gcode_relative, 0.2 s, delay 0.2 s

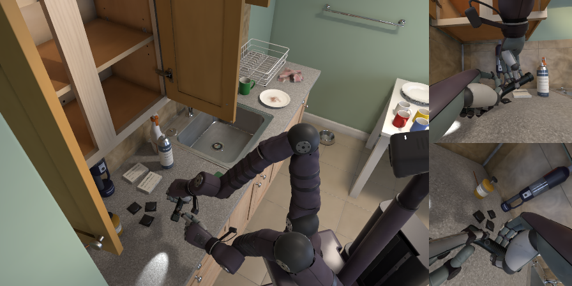R 474 -453 1039, -6 -27 -96, 89 -45 7, 20, tips 15 23 139, 20 59 140, 4 58 140, -12 57 136, -28 56 121. L 444 -373 1000, 13 -82 -56, -75 29 -60, 0, tips 34 -88 106, 30 -118 140, 5 -32 67, -9 -29 61, -21 -30 56. Camera 528 279 2095, -19 -69 -70, -97 25 1

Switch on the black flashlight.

T1 G91 G1 X0.0 Y0.0 Z0.0 A0.0 B0.0 C0.0 S5.6
T2 G91 G1 X26.2 Y19.8 Z7.0
